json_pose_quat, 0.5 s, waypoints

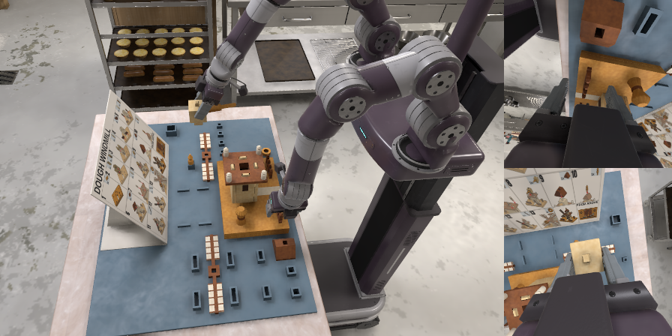R 579 -182 1150, 42 -12 -90, 0 -99 13, 52. L 357 131 1007, 0 -35 -94, 100 1 0, 72. Base. Camera 572 759 1914, -12 -66 -74, -99 13 5
{"right": {"position": [0.579, -0.182, 1.150], "rotation": [0.063, 0.974, 0.015, 0.216], "gripper": 0.052}, "left": {"position": [0.357, 0.131, 1.007], "rotation": [0.124, 0.694, 0.698, -0.126], "gripper": 0.072}, "base": [0.000, 0.000, 0.000]}

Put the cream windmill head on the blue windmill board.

{"right": {"position": [0.677, -0.320, 1.055], "rotation": [0.021, 0.976, 0.003, 0.216], "gripper": 0.042}, "left": {"position": [0.357, 0.130, 1.006], "rotation": [0.125, 0.693, 0.698, -0.127]}}
